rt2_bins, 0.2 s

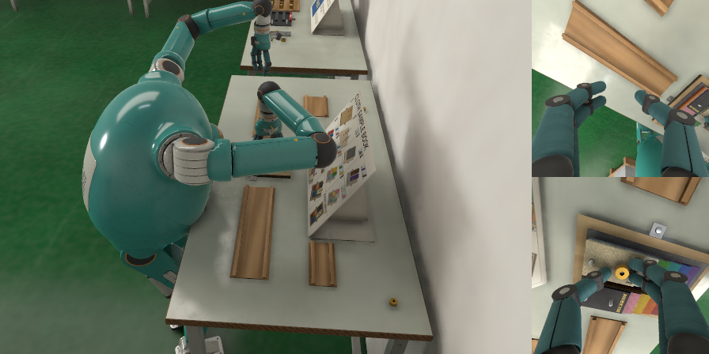R 353 24 908, 0 0 -100, -100 7 0, 24, tips 0 -21 145, 12 20 147, -12 19 146. L 449 380 1042, 0 0 -100, 13 -99 0, 40, tips 0 29 145, 12 -28 146, -12 -28 146. Base. Camera -58 -1113 1813, 26 72 -64, 94 -33 1

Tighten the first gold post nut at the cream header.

0 128 129 128 128 128 207 205 128 128 128 128 128 128 128 128 128 128 128 128 128 128 128 175 128 128 128 128 128 128 128 128 128 128 128 128
